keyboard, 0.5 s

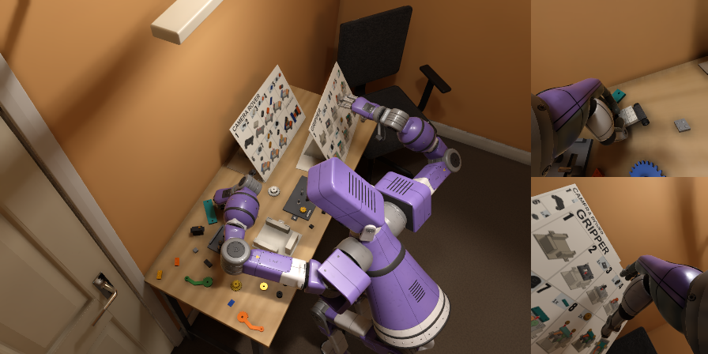R 325 1255 1209, -19 77 61, -79 -49 37, 96, tips 15 -12 123, 21 106 124, 4 106 125, -13 107 122. L -184 1469 911, -1 100 9, 99 2 -12, 2, tips 18 -34 107, 18 -60 108, 7 -43 74, -10 -40 66. Base. Camera 1495, -1 82 58, 100 2 0

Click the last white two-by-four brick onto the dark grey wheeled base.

L> f1 w2 k4 j2 x2 thumb 0 1 0 index 1 0 0 middle -1 0 1 ring 0 -1 1
